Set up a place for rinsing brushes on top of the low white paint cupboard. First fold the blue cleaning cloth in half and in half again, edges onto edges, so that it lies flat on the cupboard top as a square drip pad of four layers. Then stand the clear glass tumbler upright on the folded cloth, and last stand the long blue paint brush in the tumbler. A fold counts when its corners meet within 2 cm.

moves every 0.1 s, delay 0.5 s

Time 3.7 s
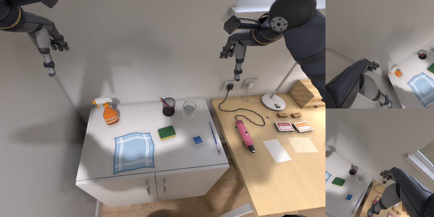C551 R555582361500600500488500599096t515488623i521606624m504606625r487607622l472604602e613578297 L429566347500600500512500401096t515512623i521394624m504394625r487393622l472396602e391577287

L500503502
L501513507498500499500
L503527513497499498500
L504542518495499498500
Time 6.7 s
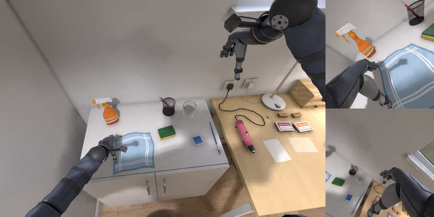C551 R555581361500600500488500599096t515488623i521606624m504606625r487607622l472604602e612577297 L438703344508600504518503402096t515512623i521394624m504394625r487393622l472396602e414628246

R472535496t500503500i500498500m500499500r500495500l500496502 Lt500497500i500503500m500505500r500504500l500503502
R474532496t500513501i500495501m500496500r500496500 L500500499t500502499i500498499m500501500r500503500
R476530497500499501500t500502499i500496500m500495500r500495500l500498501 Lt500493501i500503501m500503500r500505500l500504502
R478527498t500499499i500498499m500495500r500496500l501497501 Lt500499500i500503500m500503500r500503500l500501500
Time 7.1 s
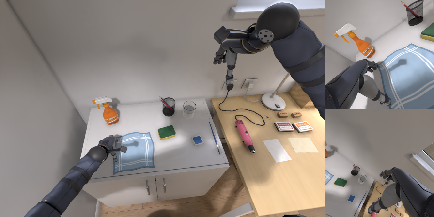C551 R547591360499600500487500599093t515494625i521601625m504602625r488602622l472601604e609584297 L438703344508600504518503402094t515507625i521399625m504396625r488398622l472398604e414628246

R479525498500500501500t500497499i500500499m500495500r500495500 L500501500t500498500i500504500m500505500r500505500l501502501
R476528497501500502500t500502500i500497500m500495500r500496500 Lt500500499m500505500r500503500l501503501
R472534496t500503500i500495500m500495500r500495500l500494502 Lt500498499i500503499m500505500r500505500l500503501
R470537496500499501500t500503500m500495500r500496500 L500500500t500498500i500503500m500505500r500503500l500503501
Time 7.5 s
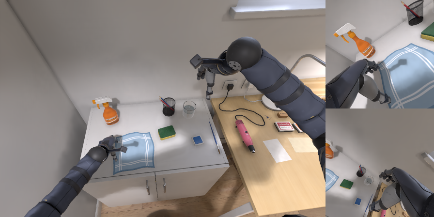C551 R535606358497600501486499599078t515504626i521594626m504599625r488596622l472597606e604592297 L438704344508600504518503402087t515503625i521403625m504400625r488403622l472402606e414628246

R469538496500499501500t500503500i500496500m500495500r500495500l500493502e481517498 Lt500496500i500505500m500505500r500504500l500504501
R469540496t500503500i500495500m500495500e481517497 Lt500495500i500504500m500505500r500503500l500503501
R470542497501499501500t500503500i500495500m500495500r500495500l500496500 L500501500i500504500m500505500r500505500l500504501
R473543496t500503500i500496500m500495500 Lt500496500i500504500m500504500
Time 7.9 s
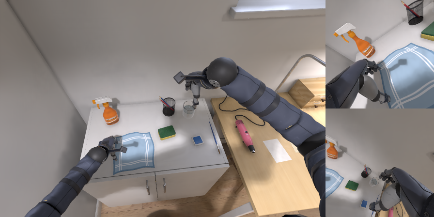C551 R525619357495600501485498599075t515502625i521591626m504592625r488590622l473594607e597600297 L438704344508600504518503402078t515500625i521407626m504406625r488408622l473406608e414628246

R475544496t500503500i500496500m500495500r500496500l500497500 Lt500496500i500505500m500505500r500504500l500504500
R477545497501500502500t500503500r500498500 Lt500496500r500503500l500503500
R479546497t500503500i500496500m500497500r500498500l500497500 L500501500t500496500i500505500m500505500r500504500l500504500
R482547497t500504500e483513492 Lt500496500
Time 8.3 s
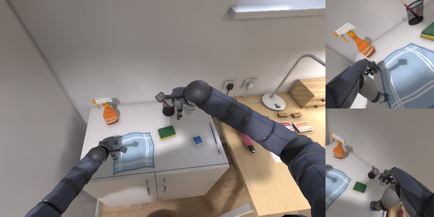C551 R511636355494600501484499599065t515506625i521585625m504586625r488585622l473586609e588608295 L438704344508600504518503402067t515495625i521413625m504412625r488413622l473411609e414628246

R483548498t500504500i500497500m500497500r500497500l500498500 Lt500496500i500505500m500505500r500505500l500504500
R484548498500499501500t500504500 Lt500496500l500503500
R484548498t500505500i500498500m500497500r500497500l500498500 Lt500496500i500504500m500504500r500505500l500504500
R484548498t500501500i500499500m500499500 L500501499t500496500i500503500m500503500l500503500
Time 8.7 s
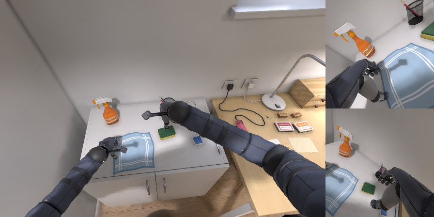C551 R501653354493600501484498599057t515509625i521581625m504581625r488581622l473583609e581614292 L438704344508600504518503402058t515491625i521417625m504417625r488417622l473415609e414628246

R484547498t500507499i500495500m500498500r500498500l500497500 Lt500496500
R485545498t500503500i500498500l500498500e471505495 L500501500t500494499i500504499m500502499l500501500
R486541498t500506499i500497499m500498499r500498500e471503497 Lt500498500i500501500m499500500
R490530499501500501500t500501500i500501500m500499500e476502497 Li500499500
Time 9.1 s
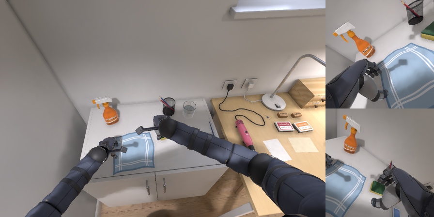C551 R492677353492600501483498598048t515514625i521577625m504577625r488578622l473580609e569621288 L438705344508600504518503402047t515486625i521423625m504423625r488423622l473420609e414628246

R493519499i500501500
R497509500t500499500
Rt500499500 Lm501500500
L500500500
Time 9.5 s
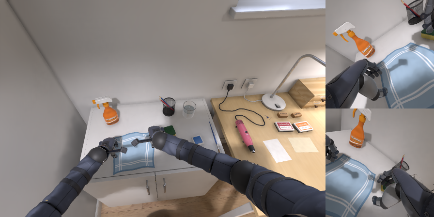C551 R485698352492600501482498598040t515519624i521574625m504575625r488576622l472577609e556624285 L438705344508600504518503402038t515480624i521428625m504426625r488425622l473423609e415628246

hold
R501501500 L500502500
R501507501 L500508500
R501513501 L500513501
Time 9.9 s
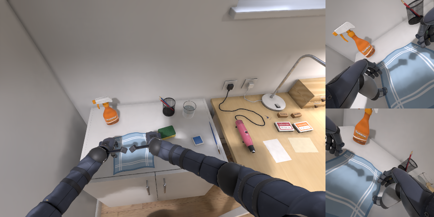C551 R483706352491600501482497598039t515520624i521574625m504574625r488574622l472577609e552624285 L438705344508600504518503402040t515481625i521426625m503426625r488425622l473423609e415628246

R500513501500500499500 L500514501
R500512501 L501512501
R500510501 L501510500
R501508500 L500508500
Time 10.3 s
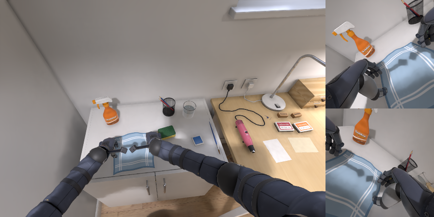C551 R483707352491600501482497598040t515520624i521574625m504574625r488574622l472577609e551624284 L438707344508600504518503402040t515481625i521426625m504426625r488425622l473423609e416629247

R500504500 L500504500
L500501500
hold
hold
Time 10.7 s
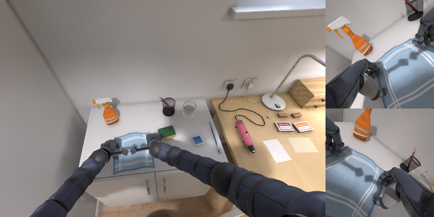C551 R483712352492600501482497598040t515520624i521574625m504574625r488574622l472577609e546624284 L439712344508600504518503402040t515481625i521426625m504426625r488425622l473423609e419629249

R500501499 L500501500
R500503499 L500503500
R500505500 L501504500
R500505500 L501504500
R499504500 L500503500
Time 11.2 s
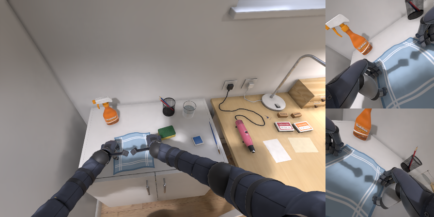C551 R483713352492600501482497598040t515520624i521574625m504574625r488574622l472577609e545623284 L438714344508600504518503402040t515481625i521426625m504426625r488425622l473423609e419629249

R500504500 L500503500
R500505500 L500504500
hold
R501505499t501502500i500499500r500495500l500494500 Lt500497500i500501500r500505500l500506500
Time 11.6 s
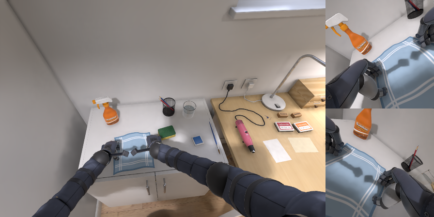C551 R483715352492600501482497598040t515520624i521574625m504574625r488574622l472577609e543623284 L439715344508600504518503402040t515481625i521426625m504426625r488425622l473423609e420629250

R501505498t502509499i500495500m500498500 L500505498t501490498i500504499m500502499
R501504497t502516497i500492499m500496499 L500505497t501483497i500508499m500504499
R502504497t502518496i500491498m500495499r500498500l500498500 L499504497t501482496i500508499m500505499r500502500
R502504497t501513497i500493498m500494499r500497500l500497500 L499503497t501487497i500507499m500505500r500503500l500502500
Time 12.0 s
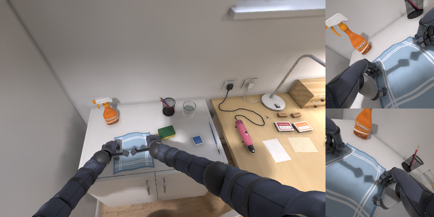C551 R482715353492600501482497598040t514519624i521574625m504574625r488574622l472577609e541623286 L438715345508600504518503402040t515481624i521426625m504426625r488425622l473423609e420629252

R502504497t501508498i500495499m500495500r500496500l500496500 L500504496t501492498i500506499m500505500r500504500l500504500
R502504496i500496500m500496501r500496500l500496500 L500504496t500495499i500505499m500504500r500504500l500504500
R502504496t500503500i500496500m500497501r500496500l500497500 L500504496t500496499i500504499m500504500r500504500l500504500
R502505496t500503500i500496500m500497501r500497500l500497500 L500504496i500503500m500503501r500503500l500503500
